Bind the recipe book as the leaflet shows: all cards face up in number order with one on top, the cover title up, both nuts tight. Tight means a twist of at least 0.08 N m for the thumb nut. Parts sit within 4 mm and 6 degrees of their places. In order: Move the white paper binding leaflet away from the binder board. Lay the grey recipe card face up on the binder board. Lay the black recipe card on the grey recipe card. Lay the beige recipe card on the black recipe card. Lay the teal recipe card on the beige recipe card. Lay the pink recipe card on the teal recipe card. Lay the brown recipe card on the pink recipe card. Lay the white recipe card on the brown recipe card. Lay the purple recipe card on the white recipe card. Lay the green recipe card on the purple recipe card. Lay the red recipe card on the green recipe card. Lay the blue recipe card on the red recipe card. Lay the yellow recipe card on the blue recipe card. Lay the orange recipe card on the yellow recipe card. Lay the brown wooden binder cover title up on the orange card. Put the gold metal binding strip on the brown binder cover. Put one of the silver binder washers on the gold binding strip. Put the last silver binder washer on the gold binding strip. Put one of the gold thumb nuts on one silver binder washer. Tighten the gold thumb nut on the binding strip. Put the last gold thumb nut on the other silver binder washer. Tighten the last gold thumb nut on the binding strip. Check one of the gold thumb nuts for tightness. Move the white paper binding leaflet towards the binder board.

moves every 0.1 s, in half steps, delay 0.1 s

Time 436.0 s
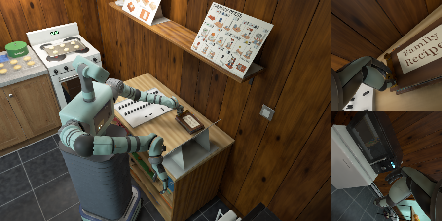C540 R504745409477595482560499420055t513506605i518573605m504574606e430683412 L540829628500600500438500421015t517473604i520446606m505446605e452781625

L498496497499528498500
L496496498500530500500t495478491
L496496498500530500500e492474526
L497496500500528500500
L497496500498528501500
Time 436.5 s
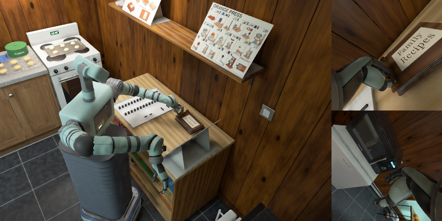C540 R504745409477595482560499420055t513506605i518573605m504574606e430683412 L540829628500600500420500441014t518473604i519446606m504447605e449776632

L496496498498530501500t493478491m500510496
L496496498499530498500
L496496498499528498500t491478491
L496496501500518500500
Lt489479491i498513495m501512495
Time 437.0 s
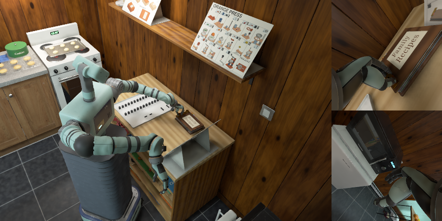C540 R504745409477595482560499420055t513506605i518573605m504574606e430683412 L540829627500600500407500463012t519472604i520448605m503446605e447771636

hold
hold
Lt488479490
hold
hold
L497496500500500500500t487479490
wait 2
Lt489480490i499509496m501514493
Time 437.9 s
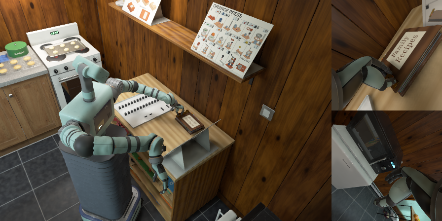C540 R504745409477595482560499420055t513506605i518573605m504574606e430683412 L540829627500600499407500463012t517472604i519450605m504445605e447770637

Lt495482492i500505499m500517493
hold
Lt498491497i500501500m500509497
Lt501500500i500498500m500501500
Lt500501500i500497500m500499500
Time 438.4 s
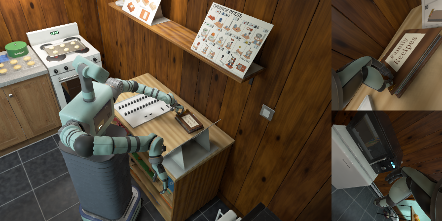C540 R504745409477595482560499420055t513506605i518573605m504574606e430683412 L540829627500600500407500464005t509470603i518462601m504444606e447770637

Lt500501500i500496501m500498500
Lt499502499i500496500m500498499
Li500496500m500498499
Lt500510500i501487502m500493499
Lt501512501i501485503m501495500
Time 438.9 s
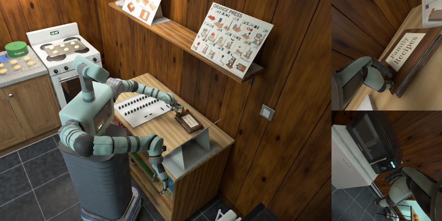C540 R504745409477595482560499420055t513506605i518573605m504574606e430683412 L540829627500600500407500464011t511473603i518458601m504441606e447770637

Lt502511501i501485503m501498500
Lt502505501i501491502
L497492500t501501501i501495501
L497484500m500501500
L500474503500496500500i500498501
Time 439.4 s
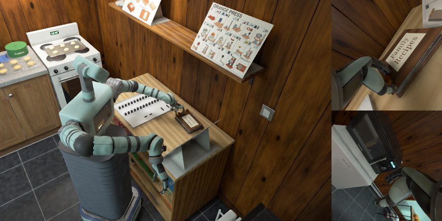C540 R504745409477595481560499420055t513506605i518573605m504574606e430683412 L540829628500600500407500464033t512484604i520440605m505437605e447770637

L506468508500486500500
L517472512500470500500
L529482518500454500500
L535490523502444499500
L539494525503438500500
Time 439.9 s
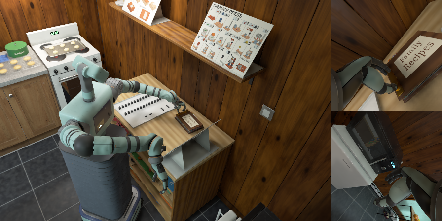C540 R503745409477595481560499420055t513506605i518573605m504574606e430683412 L544823631500600499417499445034t512484604i520438606m505438605e452771635

L539496525501436502500
L537496525502438499500
L529494521502450499500
L521494514503464500500
L510496507503478500500
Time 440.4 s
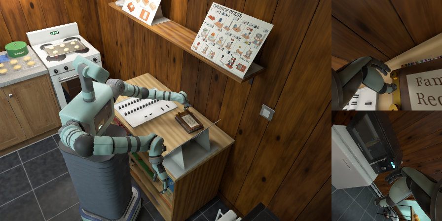C540 R504745409477595481560499420055t513506605i518573605m504574606e430683412 L554823638500600499459499409033t512484604i520438606m505438605e469774620

L501496502
hold
L497494500502500499500
hold
hold
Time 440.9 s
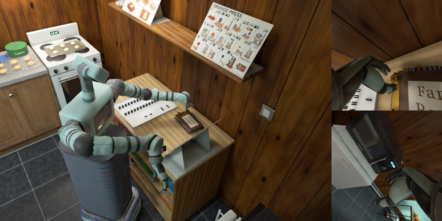C540 R503745409477595482560499420055t513506605i518573605m504574606e430683412 L556822639500600500468500405033t512484604i520438606m505438605e473773617

L499498498
hold
L498498501t501497500i500503500m500501500
L498504504t501493499i500505499m500503499
L499514506t501497500i500502500m500501500
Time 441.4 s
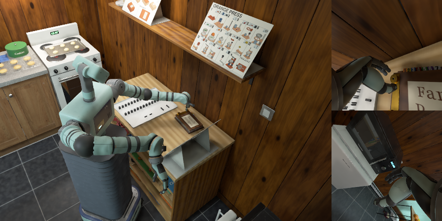C540 R504745409477595482560499420055t513506605i518573605m504574606e430683412 L556823639500600500468500405032t512483604i520439606m505438605e473773617

L499522506t500501500i500499500
L500520503499500498500i500498500
L498514501
L497508500t500501500
hold
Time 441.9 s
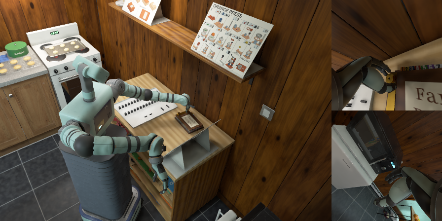C540 R504745409477595482560499420055t513506605i518573605m504574606e430683412 L557829641500600500468500405030t513482604i520440605m505439605e474774616

hold
Lt500497500i500502500m500502500
Lt500495500i500505500m500505500
hold
Lt500496500i500505500m500505500
Lt500496500i500505500m500505500
Lt500501500i500505500m500505500
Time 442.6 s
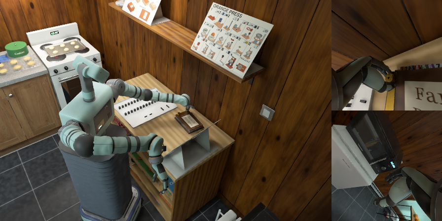C540 R504745409477595482560499420055t513506605i518573605m504574606e430683412 L557829641500600500468500405021t513478604i520445605m505444605e474774616

Lt500496499i500502499m500502499
Lt501485496i499506498m500506497
Lt503475491i498510496m499510495
Lt503474490i498512496m499511495
Lt503474490i498513496m499512495
L497496500502512499500
L497496500502524499500m500513495
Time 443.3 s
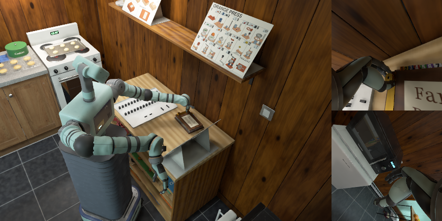C540 R504745409477595482560499420055t513506605i518573605m504574606e430683412 L557829640500600500468500405016t512475604i520447605m504446605e474774616

L497496500500528500500t503478491i498511496m501511495
L497496500500528500500t503476490i498512495m501512495
L497496500500528500500t501476490i498513495
L500496500500528500500e487488522
L499496498500528500500t498476490m500511495
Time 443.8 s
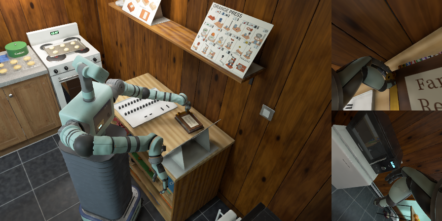C540 R503745409477595481560499420055t513506605i518573605m504574606e430683412 L556829641500600500445500416015t516475604i520447605m505447605e469774621

L499496498500530500500
L497496500500530500500
L497496500499528498500
L497496500499528498500t495476490i498511496
L497494500500530500500
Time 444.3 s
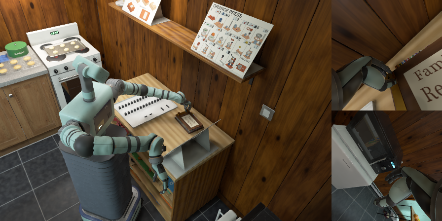C540 R504745409477595482560499420055t513506605i518573605m504574606e430683412 L556829641500600500425501434014t518474604i520448605m505447605e465771627

L497496500500530500500
L497496500500528500500
L496494501500528500500t492477490
L497496502500526500500
L497496502500516500500t490478491
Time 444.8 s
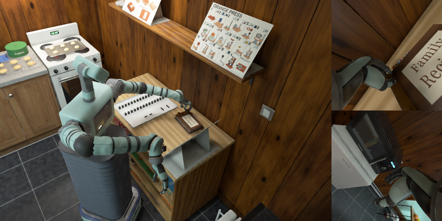C540 R504745408477595482560499420055t513506605i518573605m504574606e430683412 L557829640500600500410500457012t519473604i520449604m504447605e463768630

hold
L497496502500502500500
Lt488478490i498509497m501512495
hold
hold
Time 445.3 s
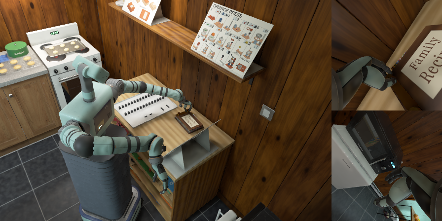C540 R504745408477595482560499420055t513506605i518573605m504574606e430683412 L557829640501600500407501463012t519473604i520450604m504447605e463767631

Lt491485494i499500500m500509496
Lt495492497i500497501m499508497
Lt496495498i501496502m499506498
Lt497497499m499506498
Lt497498499i500498501m500505498
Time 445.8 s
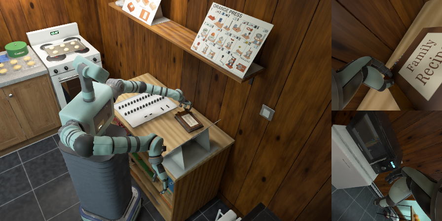C540 R503745409477596482560499420055t513506605i518573605m504574606e430683412 L557829640501600500407501463009t512471603i518455603m506445605e462767631

Lt497498499i500497500
Lt497498499
Li501497501m499504499
Lt498499500i500499501m499503499
Lt499499500i500501500m500501500
Lt500501500m501500500
Li500500499m501499500
Lt499502500i500498500m500498500
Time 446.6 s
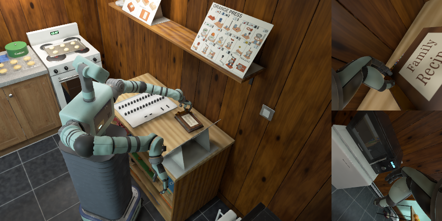C540 R504745409477595482560499420055t513506605i518573605m504574606e430683412 L557829641501600500407501463014t513474604i519451604m506444606e462767631

Lt499503500i500497500m500497500
Lt499507500i500493501m500494500
Lt499511500i500489501m500493499
Lt500508500i501490501m499495499
Li501493501m499498500
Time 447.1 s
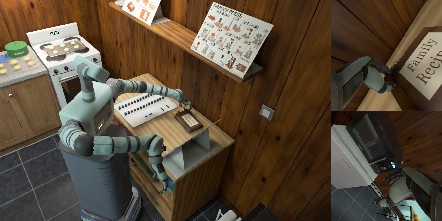C540 R504745409477595482560499420055t513506605i518573605m504574606e430683412 L557829641500600500407500463026t512480604i519445604m506438605e462767631

Li501496500
Li500498500
L496494498
L496488498
L497482500
L499472498500502500500
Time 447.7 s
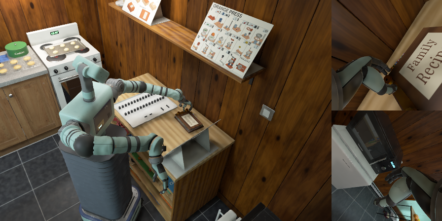C540 R504745409477595482560499420055t513506605i518573605m504574606e430683412 L556829641500600500407500463036t512485604i520437605m505436605e462767632

L496460495
L495446486500506500500
L492434473500510500500
L488422461500516500500
L486414448498524501500
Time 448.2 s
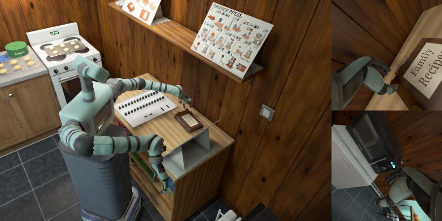C540 R504745409477595481560499420055t513506605i518573605m504574606e430683412 L556819639501600500406501467036t512485604i520437605m505436605e460762636

L483408438498528501500
L482406433498528501500
L481406432498530501500
L481406432498532501500
L482406431498530501500
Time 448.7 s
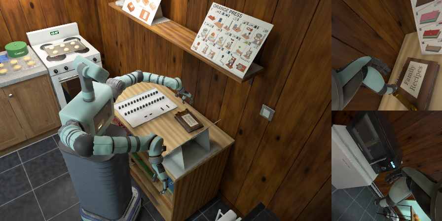C540 R504745409477595482560499420055t513506605i518573605m504574606e430683412 L552793621500600500400500492036t512485604i520437605m505436605e458749642

L485406428500530503500
L489418423500530503500
L496430415501530504500
L507446407502528506500
L515458398502526509500
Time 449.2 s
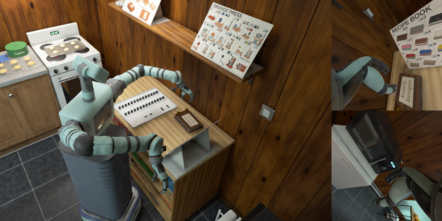C540 R503745409477595481560499420055t513506605i518573605m504574606e430683412 L549771601498600502402498520036t512485604i520437605m505436605e464738642

L520470391503526510500
L524478389504524509500
L525478388504524509500
L525478388503524508500e577512409
L522480387505524506500e571508401
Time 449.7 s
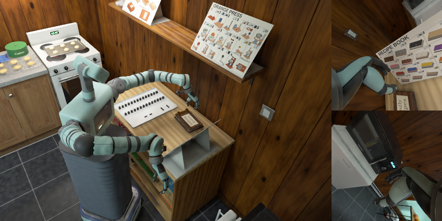C540 R504745409477595481560499420055t513506605i518573605m504574606e430683412 L555764572489599507410487543036t512485604i520437605m505436605e485739625

L522480387506524508500
L524480389504526509500
L524482389504526509500
L523482392505524506500
L523484395505522506500
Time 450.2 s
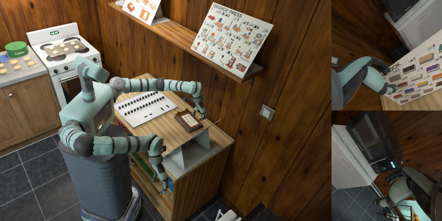C540 R504745409477595481560499420055t513506605i518573605m504574606e430683412 L563760541483597516425477562036t512485604i520437605m505436605e502737595

L518488411504518505500
L514492432502514503500
L507496457501510502500
L501500479500506500500
L501500494
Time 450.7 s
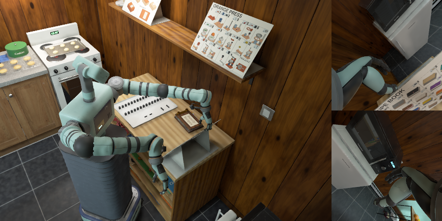C540 R504745408477596482560499420055t513506605i518573605m504574606e430683412 L568757520480595522437470572036t512485604i520437605m505436605e505728568

hold
hold
hold
L496498501
hold
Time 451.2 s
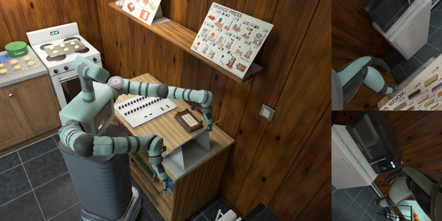C540 R503745408477596482560499420055t513506605i518573605m504574606e430683412 L568758518480595523438470573036t512485604i520437605m505436605e505727566

hold
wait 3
L496498505
hold
hold
hold
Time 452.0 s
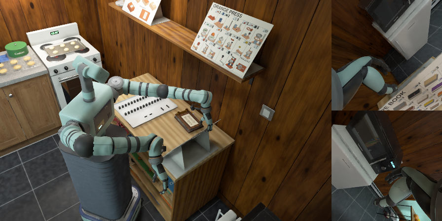C540 R503745408477596482560499420055t513506605i518573605m504574606e430683412 L568758519480595523438470573036t512485604i520437605m505436605e505728567

L493510508
L488526514
L484544522500498500500
L479554526
L481554525
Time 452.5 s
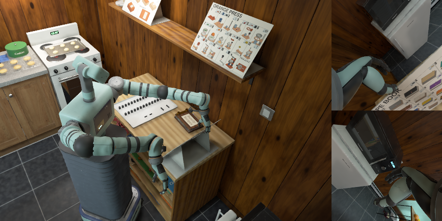C540 R503745408477596482560499420055t513506605i518573605m504574606e430683412 L566766522481595523438470572036t512485604i520437605m505436605e505733572

L485546519
L487542512
L489538508
L490528507
L493520508
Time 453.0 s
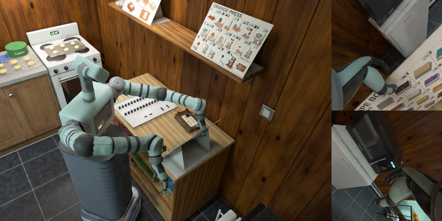C540 R503745408477596482560499420055t513506605i518573605m504574606e430683412 L563778526480595523438470572036t512485604i520437605m505436605e504743580

hold
L497500502
Lt500497501i500502501m500503500
Lt500495501i500504501m500505500
Li500505500m500505500
Lt500495500i500507500m500505500
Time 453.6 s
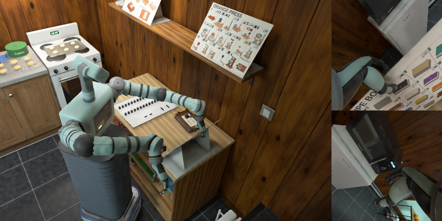C540 R503745408477596482560499420055t513506605i518573605m504574606e430683412 L563781527480595522438470572032t513483605i520438606m505439605e503745581

Lt500494500i500507500m500506500
Lt500494500i500506500m500505500
Lt500495500i500507500m500506500
Lt500495500i500507500m500506500
Lt500494500i500506500m500506500
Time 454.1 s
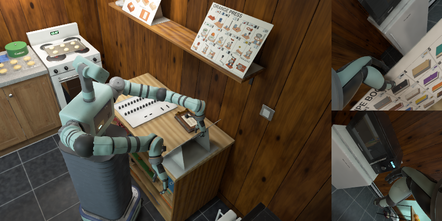C540 R503745408477596482560499420055t513506605i518573605m504574606e430683412 L563781527480595522438470572016t513476605i520448606m505447606e503745581

Lt500494500i500507500m500506500
Lt500494499i500507499m500506499
Lt500494499m500506499
L496496501t500494500i500502499m500505500
L494494505499500498500t500495498i499504498m500502499
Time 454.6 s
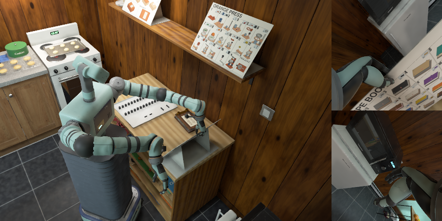C540 R504745408477596482560499420055t513506605i518573605m504574606e430683412 L563781527480595523438470572001t513469605i521456606m506455605e503745581

L488490511498500497500t502486495i497509497m499505497
L482486516495500496500t503478489i496513494m499510493
L479482521492500493500t503477488i496514494m499511493
L476476528491500492500t503477489i496514494m498511494
L473470531490500493500
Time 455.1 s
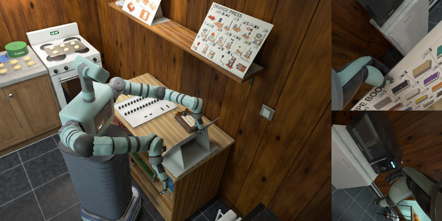C540 R504745408477596482560499420055t513506605i518573605m504574606e430683412 L560779530484597519437475573000t513467604i521457606m507456605e501747589

L472464529491500494500
L477456525492500493500
L480450520494500495500
L482446516495500496500
L484446515495500496500
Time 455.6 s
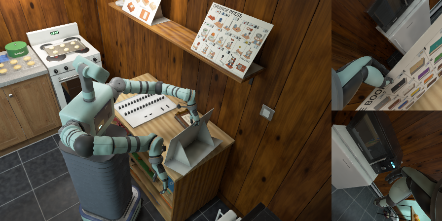C540 R504745409477595482560499420055t513506605i518573605m504574606e430683412 L554769537491599511435486575000t512467604i518457606m501458604e498746602

L485446514495500496500
L487452512496500498500
L488460511496500498500
L490470507
L494480505t503477489i498515493
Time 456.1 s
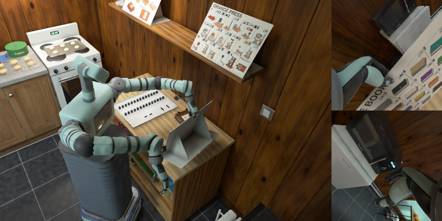C540 R504745409477595482560499420055t513506605i518573605m504574606e430683412 L551757540494600507435491575000t512467604i518457606m501458604e496740608

L496488501
hold
hold
Lt502476489i496512494m503510494
hold
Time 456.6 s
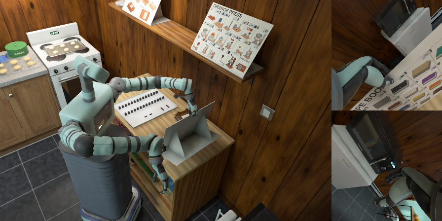C540 R504745409477595482560499420055t513506605i518573605m504574606e430683412 L550755541494600506435491575000t512468604i520458605m501457605e496739608

hold
hold
hold
hold
L496494498
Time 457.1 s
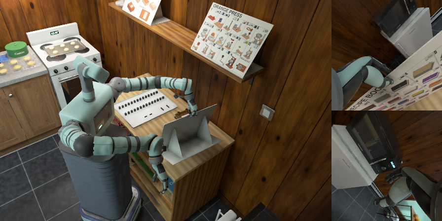C540 R504745409477595482560499420055t513506605i518573605m504574606e430683412 L550755541494600506435491575000t511468604i522460605m502457605e496739608

hold
Li494511495m502512493
hold
L497496500499500498500
L494496502499498498500t504475488m499509495
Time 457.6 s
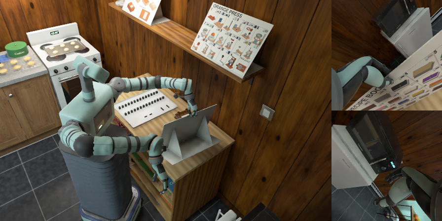C540 R504745409477595482560499420055t513506605i518573605m504574606e430683412 L550755541494600506435491575000t511468604i520459605m506457605e496739608

L491494504500492500500m497507496
L483496508500486500500
L477496510500480500500m497509495e492502513
L472496513500474500500t507476489m499513493
L468496517500468500500
